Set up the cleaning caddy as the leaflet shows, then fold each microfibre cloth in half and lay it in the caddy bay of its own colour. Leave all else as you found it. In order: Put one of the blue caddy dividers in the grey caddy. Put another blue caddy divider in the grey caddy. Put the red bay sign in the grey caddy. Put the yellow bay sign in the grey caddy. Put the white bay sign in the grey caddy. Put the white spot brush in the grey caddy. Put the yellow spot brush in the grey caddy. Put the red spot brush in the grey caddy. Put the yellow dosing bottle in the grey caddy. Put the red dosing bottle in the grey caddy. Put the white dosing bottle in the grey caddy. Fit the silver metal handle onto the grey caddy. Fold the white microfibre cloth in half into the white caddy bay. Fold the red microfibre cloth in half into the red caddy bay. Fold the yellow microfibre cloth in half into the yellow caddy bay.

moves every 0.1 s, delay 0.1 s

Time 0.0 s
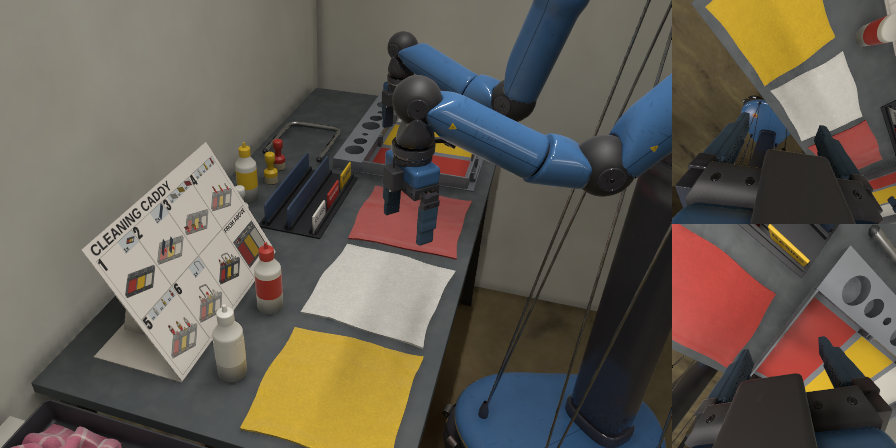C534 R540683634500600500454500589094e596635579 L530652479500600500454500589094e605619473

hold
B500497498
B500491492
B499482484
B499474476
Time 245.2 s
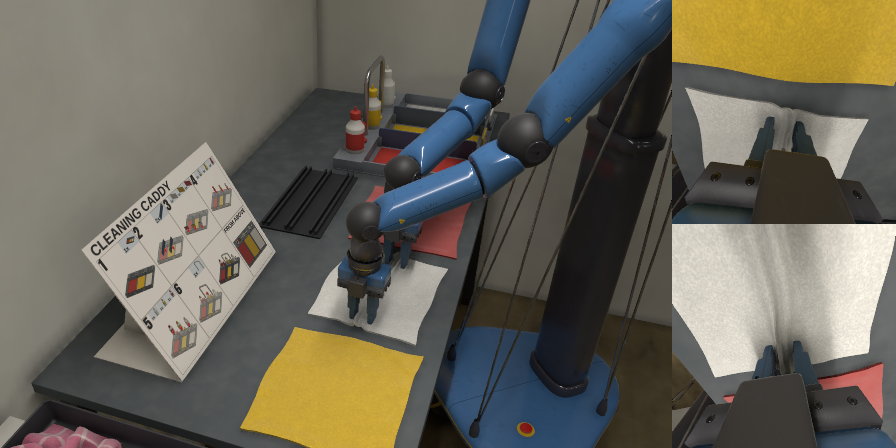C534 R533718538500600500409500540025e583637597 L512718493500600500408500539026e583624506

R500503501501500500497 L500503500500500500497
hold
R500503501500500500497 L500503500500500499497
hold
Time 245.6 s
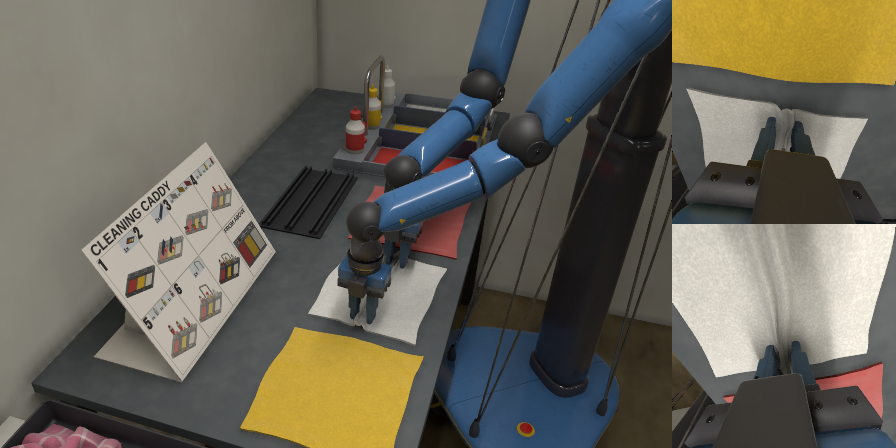C534 R533718538500600500409500540021e583637597 L512718493500600500408500540023e583624506

R500503501500500499497 L500504500500500500497
L501503500
R500504501501500500497
L500503500500500500497
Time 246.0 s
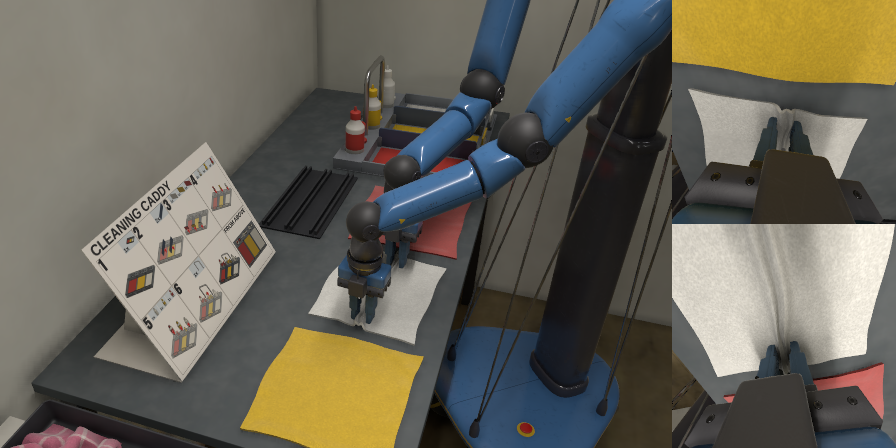C534 R533718538500600499409500540017e583637597 L512718493500600500408500540021e583624506

R500503501500500500497
L500503500500500500497
R500503501500500500497
L500504500500500499497
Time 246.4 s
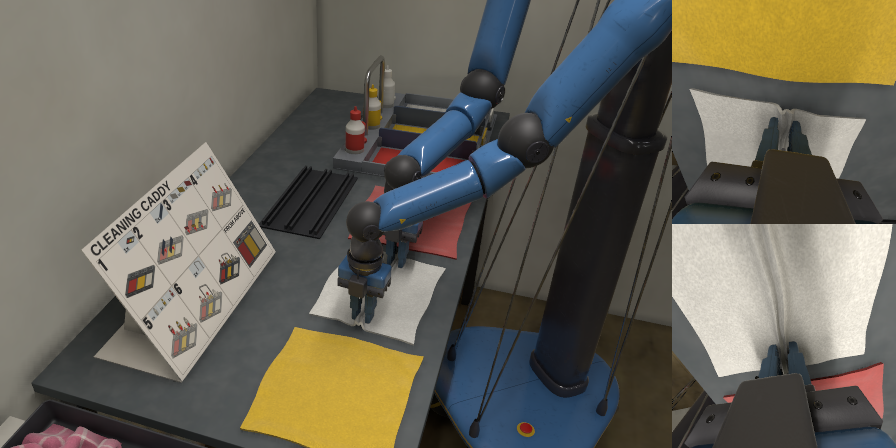C534 R533718538500600499409500540014e583637597 L512718493499600500408500539018e583624506

R500503501501500500497
L500503500
R500504501501500499497
L501503500501500500497
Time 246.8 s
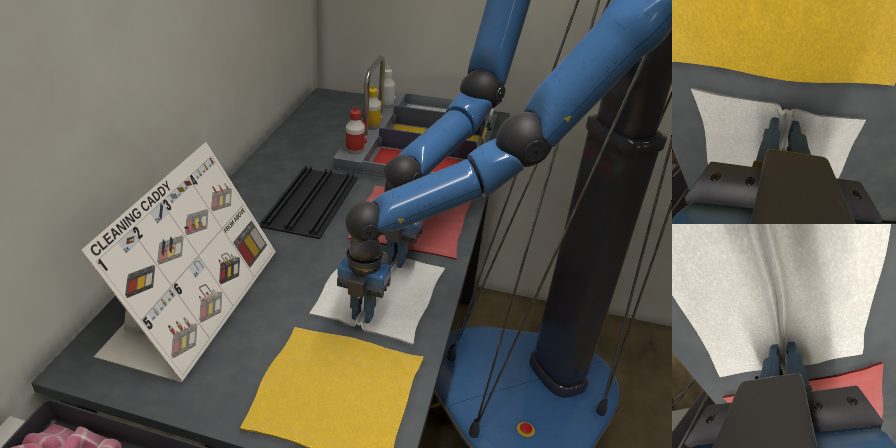C534 R533718538500600500409500540010e583637597 L512718493500600499408500539016e582624506

R500503501500500500500
L500503500500500500497
hold
hold
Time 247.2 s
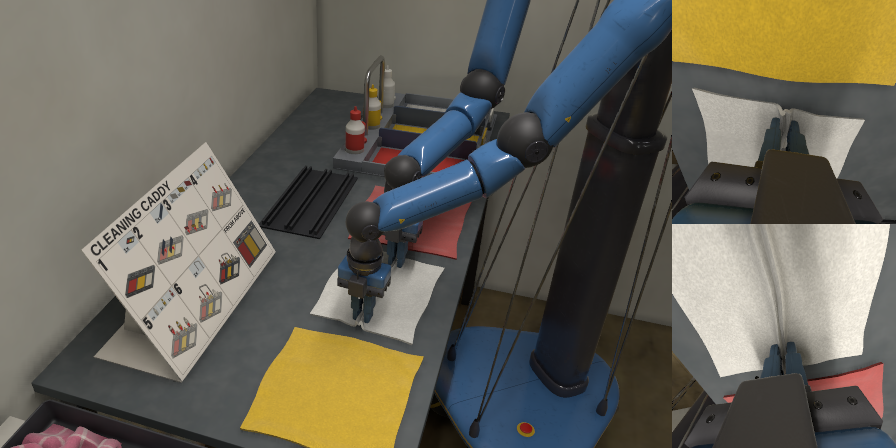C534 R533718538500600500409500540010e583637597 L512718493500600500408500539013e583624506

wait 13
R500503501500500500495 L501503500500501500493
R500503501500500500495 L501503500500501500493
R500503501501500499495 L500503500501500500493
L500502500501500500495
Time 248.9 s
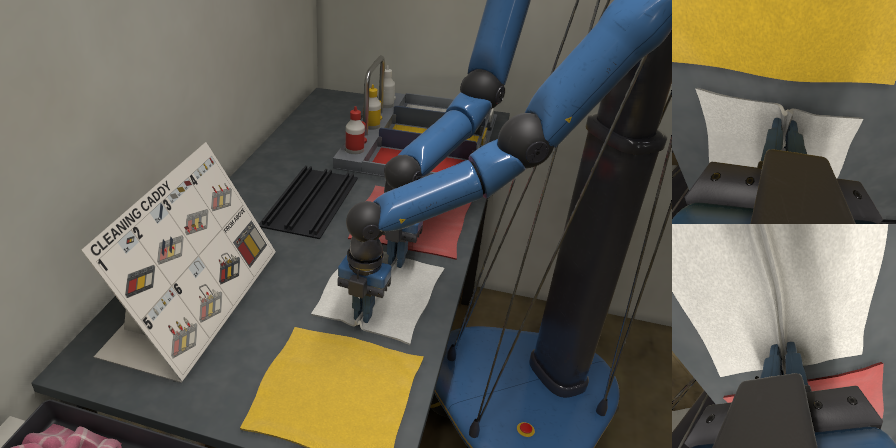C534 R533718538500600499409500541008e583637597 L512718493500600500408500540008e583624506

hold
R500503501500500500500 L500503500
hold
hold
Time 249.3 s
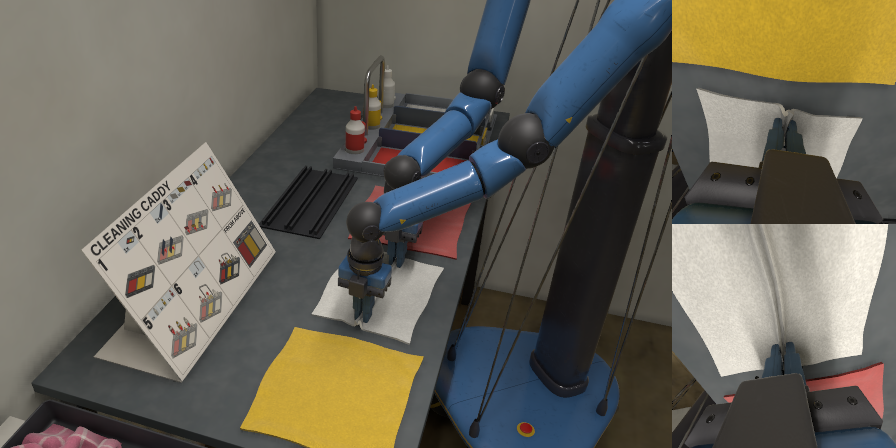C534 R533718538500600500409500541008e583637597 L513718493500600500408500540007e583624506

R500498501 L500498500
R501493501 L500493500
R500486500 L500486500
R500480500 L501479500
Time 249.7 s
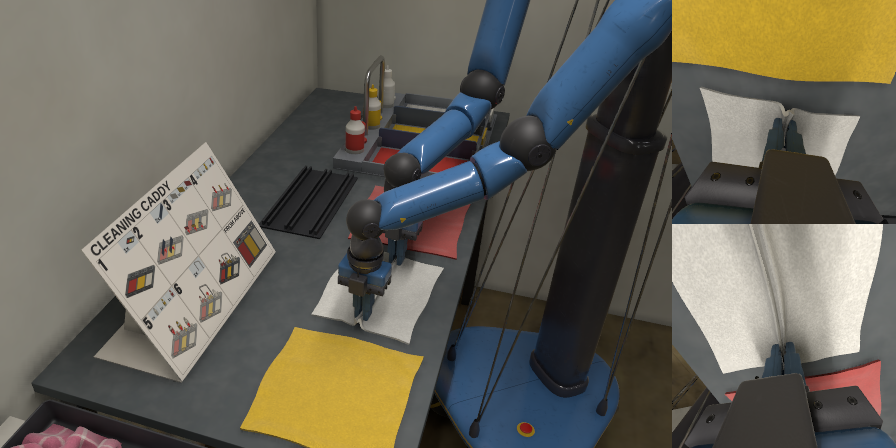C534 R533716539500600500409500541007e583637598 L512716493500600500408500540007e585625506

R501477500 L501476500
R501475500 L501477500
R500475500 L500477500
R500476500 L501477500
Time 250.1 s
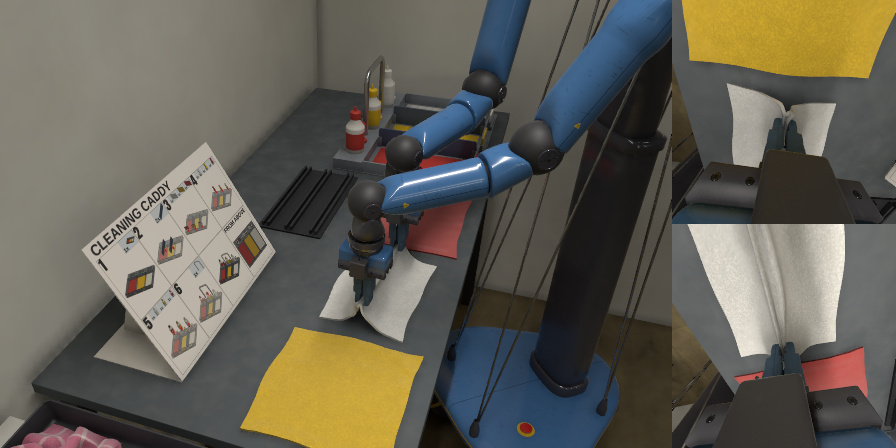C534 R533704538500600500409500541007e585638600 L513704493499600500408499540007e590629507

R500477500 L500477500
R500477501 L500477501
R500477501 L500477500
R501478500501500501500 L500478499
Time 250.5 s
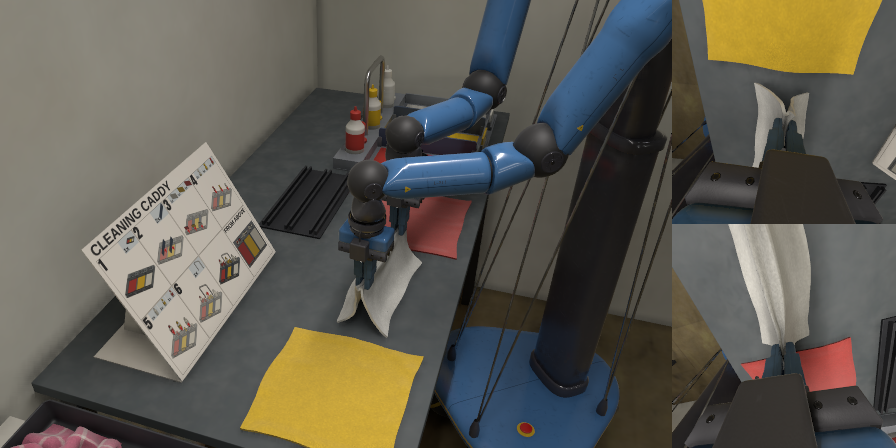C534 R533694539500600500409500541007e585638600 L513695493499600500408499540007e591630508

R501478500502500504500 L500477499502500504500
R500477501504500508500 L500476500503500508500
R499477501505500510500 L500476499504500510500
R500477501505500510500 L501477499505500510500
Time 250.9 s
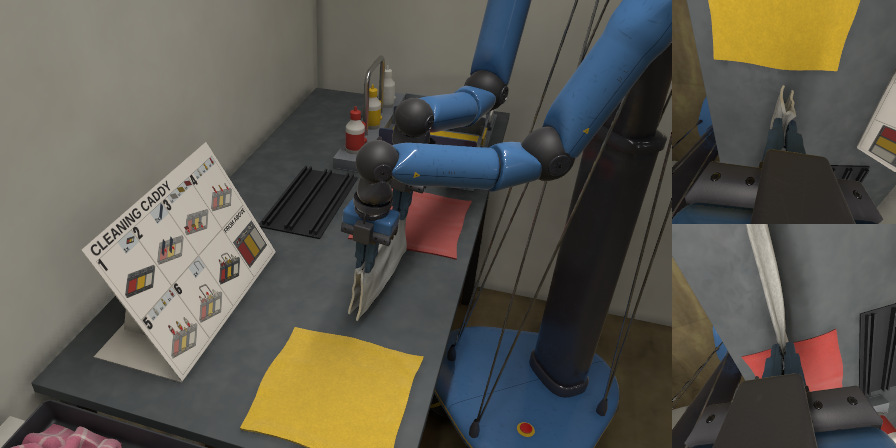C534 R533684539492600504409491541007e586638600 L513684493492600504409491540007e595631507

R500478501504500509500 L500479500504500509500
R500482501504500508500 L498482500503499508500
R500488500503500506500 L499487500503499506500
R499492500502500504500 L499491501502500504500
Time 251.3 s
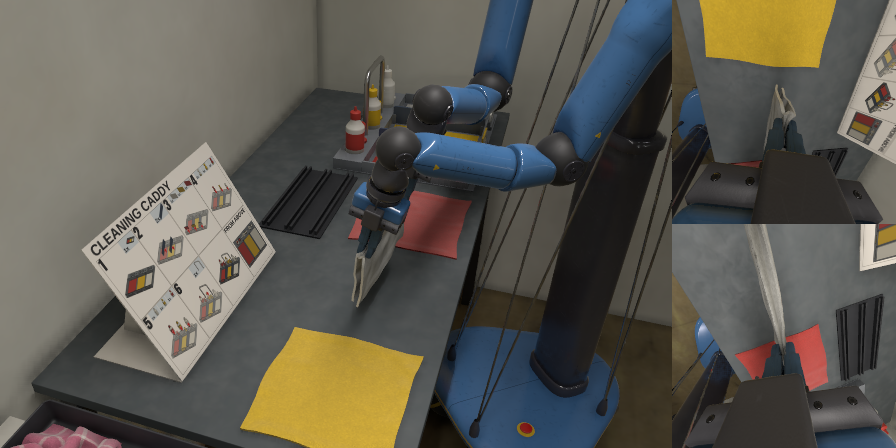C534 R533675539478597510411476540007e588638598 L513675493478597510411476538007e601634507

R499495500
hold
hold
hold
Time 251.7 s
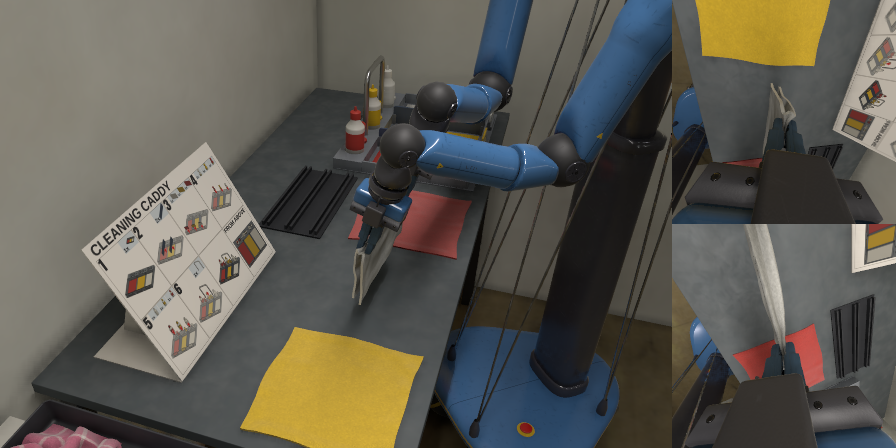C534 R533674539477597510412474539007e588638598 L512674493477597510411475538007e602634507

hold
hold
hold
hold
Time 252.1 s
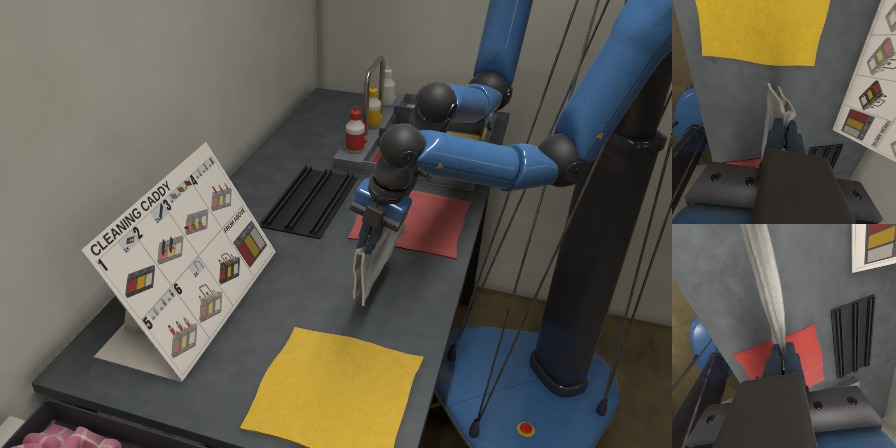C534 R533674539477597510412475539007e587638598 L512674493477597510411475538007e602634507

hold
hold
hold
L500499500500500501500
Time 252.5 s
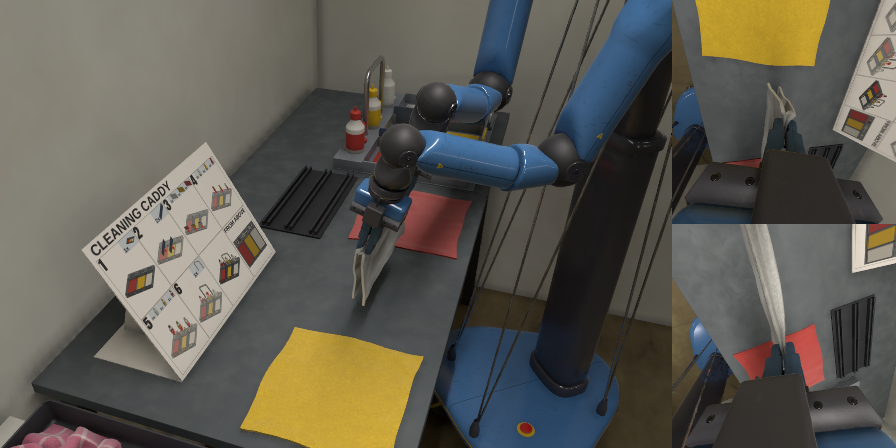C534 R533674539477597510412475539007e587638598 L512674493477597510411475538007e602634507

hold
B499499496
B496498487
B493496476
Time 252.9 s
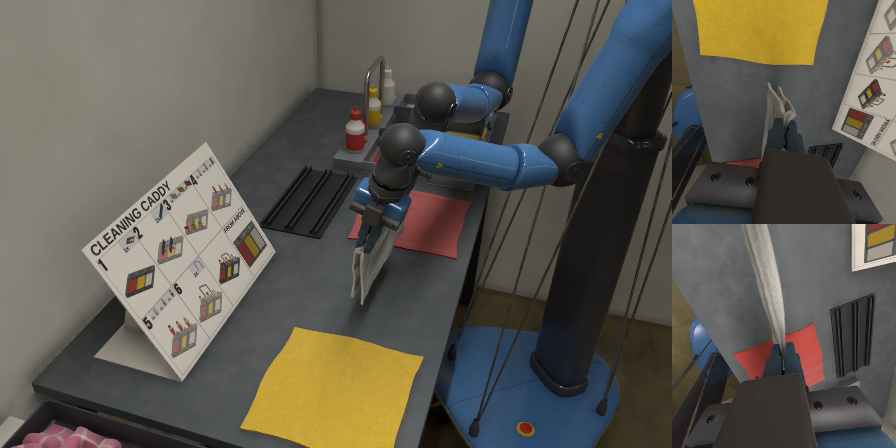C534 R533674540477597511412475540007e588638598 L512674494476597511412474539007e602634507

B490494467
B487492458
B484491449
L501499501 B481490442
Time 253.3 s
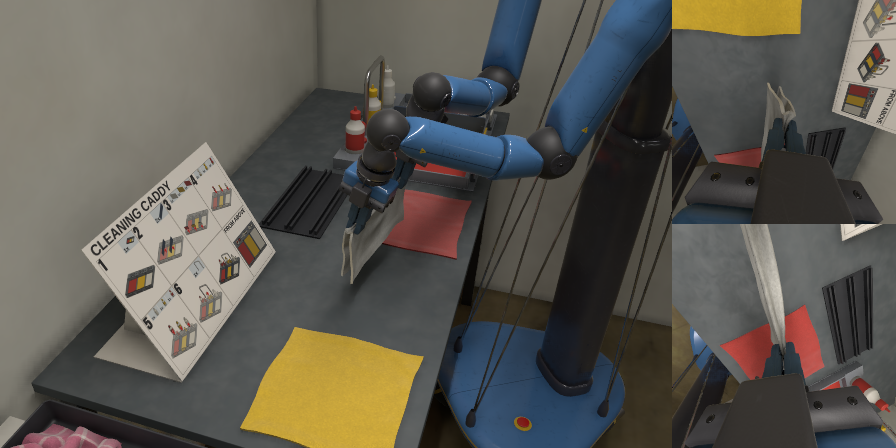C534 R534674559479597514418475552007e597638610 L507674517478597514418474550007e597634518

B479489436
B478488431
B477487427
B476487423
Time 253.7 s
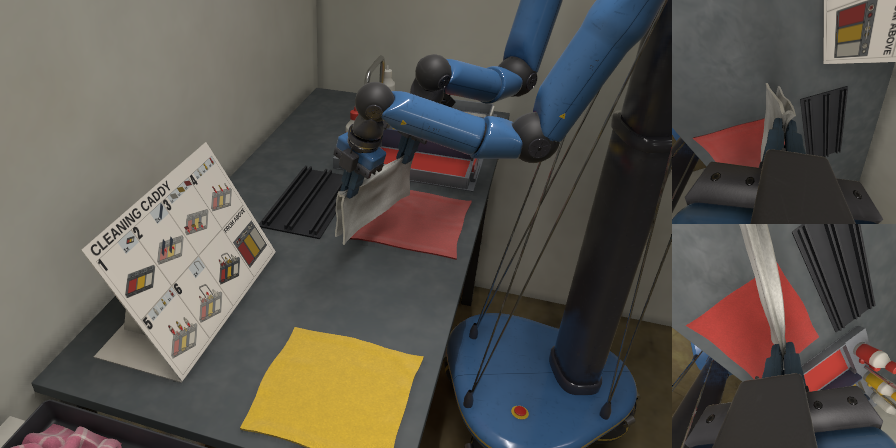C534 R541674589482597518431474568007e613638626 L506674553481597518430474567007e595634535

B476487421
L501499500500501500500 B475487422
B475487423
B477488425
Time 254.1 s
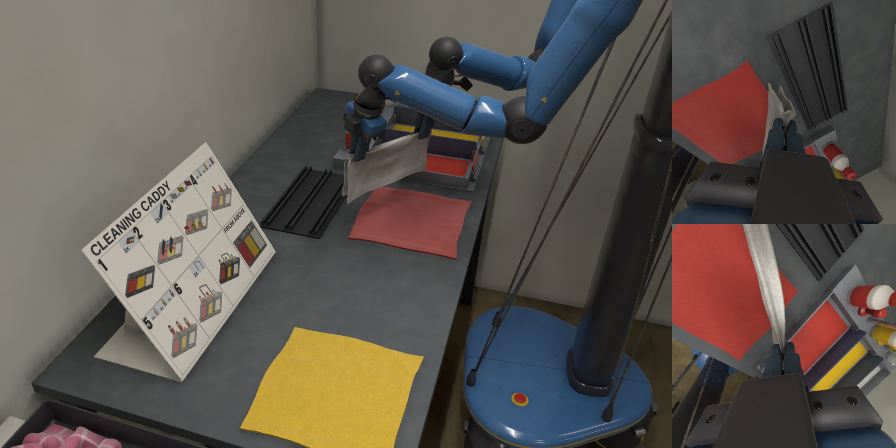C534 R556674621487597522449474582007e635638638 L514674594487597522448474582007e596634555

B478488429
R500500499 B479489435
B482490441
B484491448
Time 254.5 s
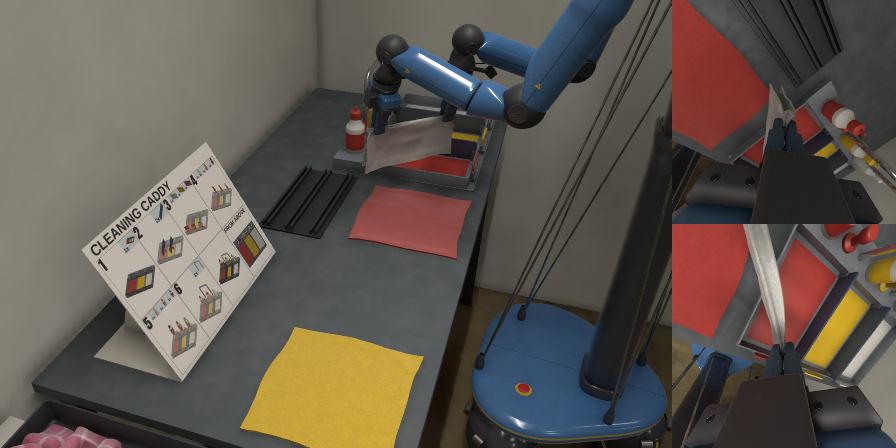C534 R576674643491597524467474591007e656638644 L528674626491597524466474591007e600634571

B487492456
B489494465
B492495475
B495497485
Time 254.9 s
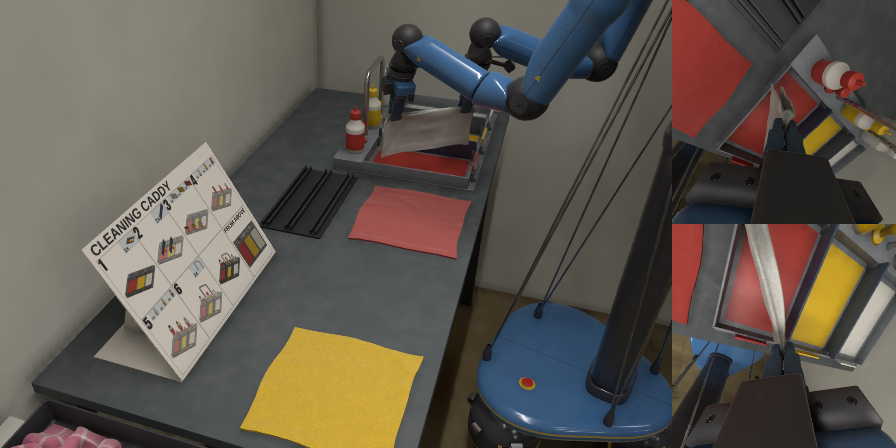C534 R588674654494597525477474594007e668638646 L539674642494597525477474594007e604634579

B499499493
B504498494
B510495487
B515491478
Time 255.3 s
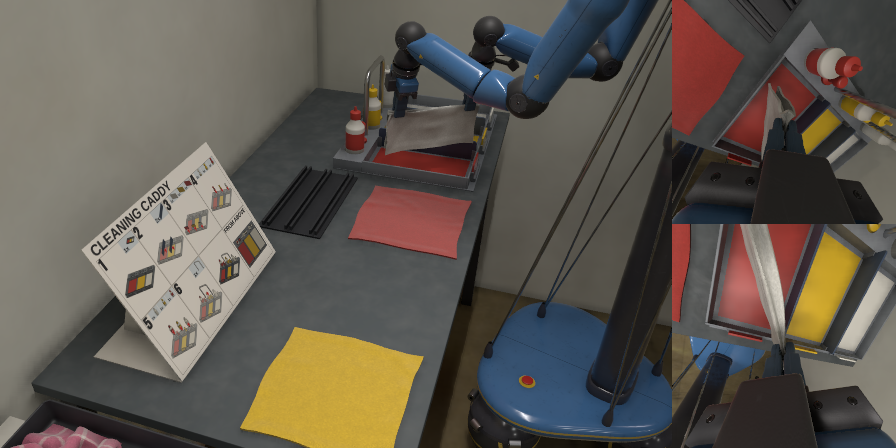C534 R589674656495597525480474594007e669638647 L540674646495596526479474594007e604634581

B520488470
B525485462
B528483456
B530481452
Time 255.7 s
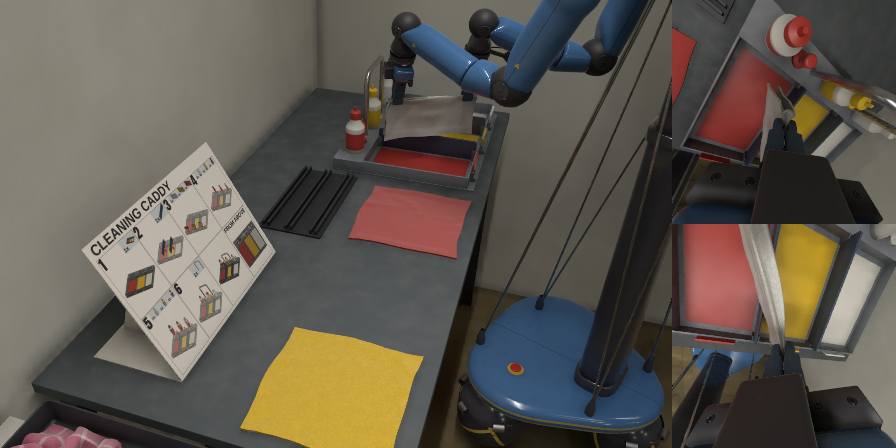C534 R591674676497597526489474596007e670638657 L542674670498597526489474596007e599634597

B532480450
B533480449
B532480449
B530481452
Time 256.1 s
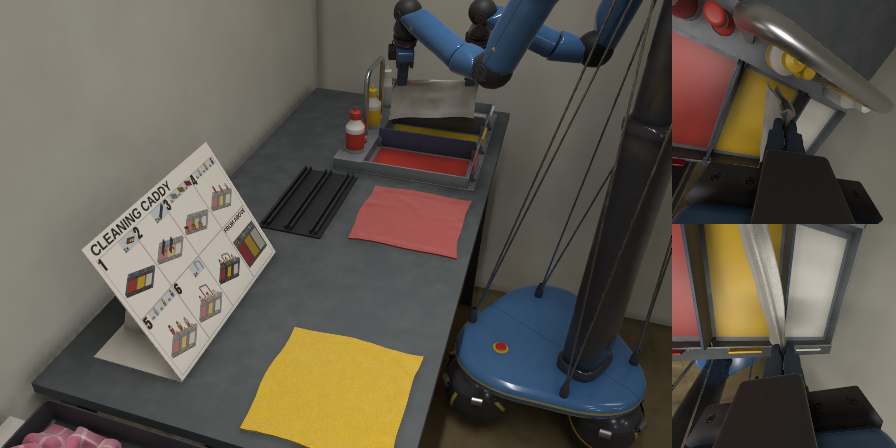C534 R600674707502597526506474596007e675638676 L550674711502597526505474596007e594634632

B528483456
B525485462
B520488469
B514492477
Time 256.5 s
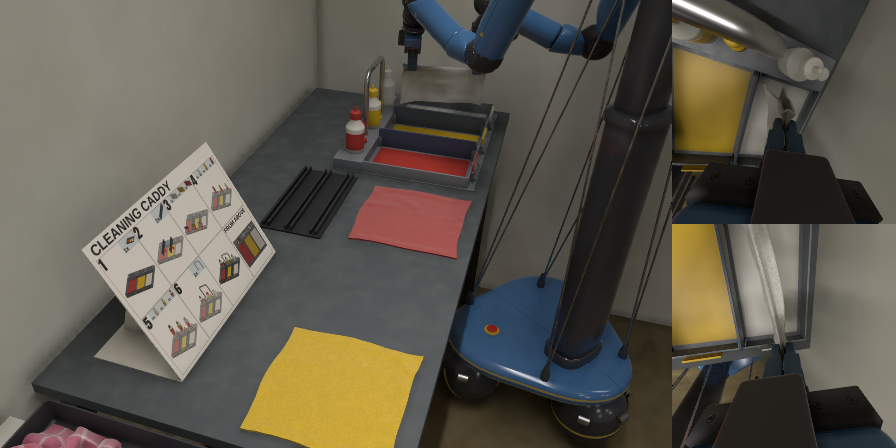C534 R610674729505597525518475595007e680638688 L560674738505597525517474595007e594634653

B509495486
hold
hold
hold
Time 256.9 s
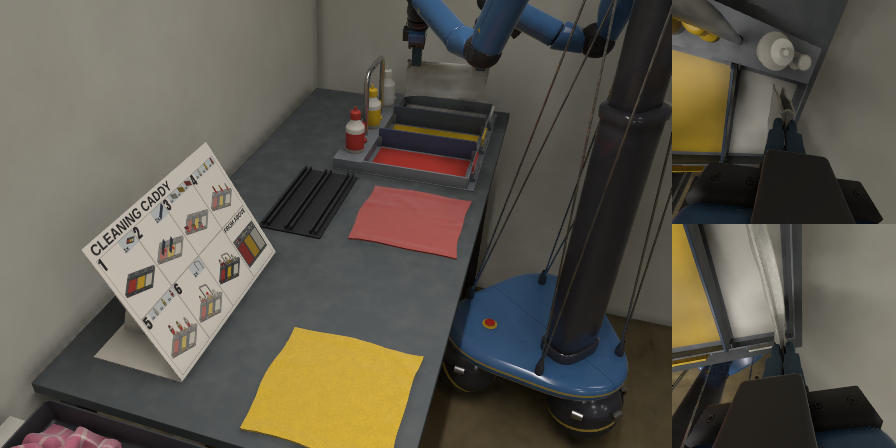C534 R612674732505597525520474595007e681638690 L563674743506597525519474595007e595634658

hold
hold
hold
hold
